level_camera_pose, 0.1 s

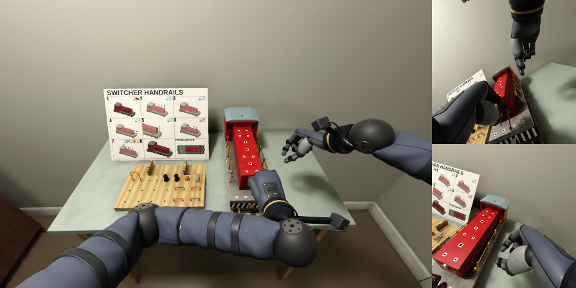R 220 398 405, -42 90 4, -2 -5 100, 4, tips 15 32 125, 16 60 125, 6 43 74, -10 40 66, -21 39 59. L 139 438 315, 2 86 51, 11 51 -85, 0, tips 9 -52 120, 18 -42 122, 6 -46 62, -11 -43 56, -22 -42 51. Base. Camera 1375, 0 65 76, 100 0 0
R555599351458590504498495600004t500500500i500500500m500500500r500500500l500500500 L535609329502586551511551415000t500500500i500500500m500500500r500500500l500500500 B500500500

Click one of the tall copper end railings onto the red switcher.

R555600351t500500499m500500499 L533607328502585552511552415000t508494498i501506497m500501500l500500501
